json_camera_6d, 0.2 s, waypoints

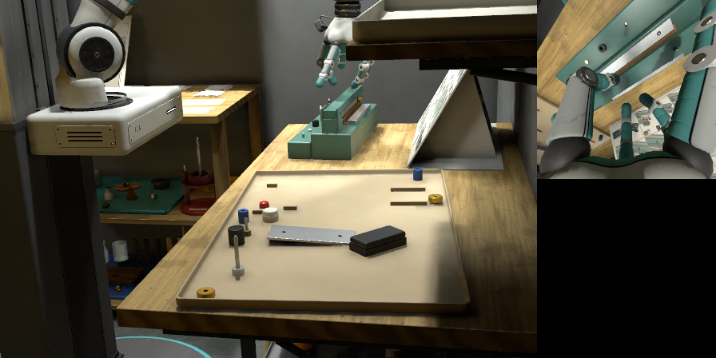R 183 -232 1753, 2 94 33, 95 9 -29, 43, tips 0 -30 146, 113 -36 129, 18 24 146, -17 24 146, -112 -36 130. Base. Camera 438, -6 -96 -29
{"arm": {"position": [0.183, -0.232, 1.753], "rotation": [0.305, -0.317, 0.898, 0.952, 0.086, -0.293], "gripper": 0.043, "thumb": [0.000, -0.030, 0.146], "index": [0.113, -0.036, 0.129], "middle": [0.018, 0.024, 0.146], "ring": [-0.017, 0.024, 0.146], "little": [-0.112, -0.036, 0.130]}, "base": [0.000, 0.000, 0.000]}

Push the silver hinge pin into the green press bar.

{"arm": {"position": [0.181, -0.235, 1.747], "rotation": [0.305, -0.317, 0.898, 0.952, 0.087, -0.293], "gripper": 0.043, "thumb": [0.000, -0.028, 0.146], "index": [0.113, -0.036, 0.129], "middle": [0.017, 0.023, 0.146], "ring": [-0.017, 0.023, 0.146], "little": [-0.114, -0.037, 0.128]}, "base": [0.000, 0.000, 0.000]}
